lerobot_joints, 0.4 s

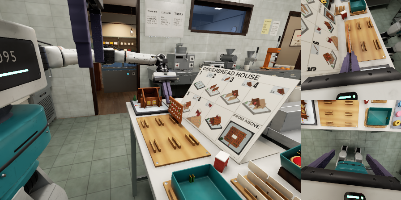R joints 122 5 -73 89 -56 107 -85, 303 35 1173, 0 0 -100, 0 -100 0, 128. L joints 92 48 -100 45 -43 84 -90, 590 328 947, 8 -64 -77, -99 -12 0, 5. Torso joints 338. Camera 382 -320 1193, 15 93 -33, 99 -16 2
{"right_j1.pos": 122.5, "right_j2.pos": 4.9, "right_j3.pos": -73.4, "right_j4.pos": 89.5, "right_j5.pos": -56.2, "right_j6.pos": 106.9, "right_j7.pos": -85.4, "right_grip.pos": 100, "left_j1.pos": 92.2, "left_j2.pos": 47.7, "left_j3.pos": -99.7, "left_j4.pos": 45.1, "left_j5.pos": -43.1, "left_j6.pos": 84.1, "left_j7.pos": -90.1, "left_grip.pos": 4, "t1.pos": 337.8}

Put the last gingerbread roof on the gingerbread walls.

{"right_j1.pos": 122.5, "right_j2.pos": 4.9, "right_j3.pos": -73.4, "right_j4.pos": 89.5, "right_j5.pos": -56.2, "right_j6.pos": 106.8, "right_j7.pos": -85.4, "right_grip.pos": 100, "left_j1.pos": 93.9, "left_j2.pos": 50.7, "left_j3.pos": -99.6, "left_j4.pos": 50.2, "left_j5.pos": -43.7, "left_j6.pos": 83.5, "left_j7.pos": -87.7, "left_grip.pos": 3, "t1.pos": 337.9}
